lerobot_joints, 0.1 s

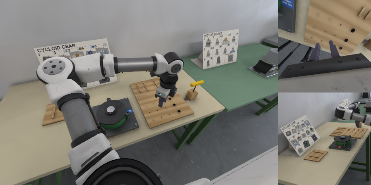R joints -22 107 84 121 72 86 -134, 545 -262 93, -1 1 -100, 56 -83 -1, 31. Torso joints 605. Base. Camera 246 -27 535, 66 -24 -72, -34 -94 0
{"j1.pos": -22.0, "j2.pos": 107.3, "j3.pos": 84.4, "j4.pos": 121.1, "j5.pos": 71.9, "j6.pos": 86.3, "j7.pos": -133.6, "grip.pos": 28, "t1.pos": 605.1, "forward.pos": 0.0, "left.pos": 0.0, "turn_left.pos": 0.0}

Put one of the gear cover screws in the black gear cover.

{"j1.pos": -13.4, "j2.pos": 108.2, "j3.pos": 86.6, "j4.pos": 116.6, "j5.pos": 72.1, "j6.pos": 85.3, "j7.pos": -140.1, "grip.pos": 23, "t1.pos": 605.0, "forward.pos": 0.0, "left.pos": 0.0, "turn_left.pos": 0.0}
